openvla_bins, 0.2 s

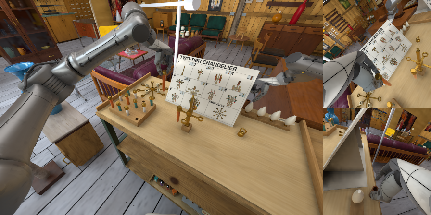R 514 -60 714, -23 79 56, -46 -60 66, 23, tips 14 23 134, 17 78 136, 6 47 80, -11 43 71. L 11 -165 568, 0 74 68, -83 37 -41, 8, tips 16 -35 134, 17 -68 135, 7 -48 67, -11 -47 60. Base. Camera 1335, 0 -74 -68

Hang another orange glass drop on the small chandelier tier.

128 128 128 128 128 128 56 128 128 128 128 128 128 128 128 128 128 128 128 163 139 113 128 141 139 0 128 128 128 128 128 128 128 128 128 128 128 128 128 128 128
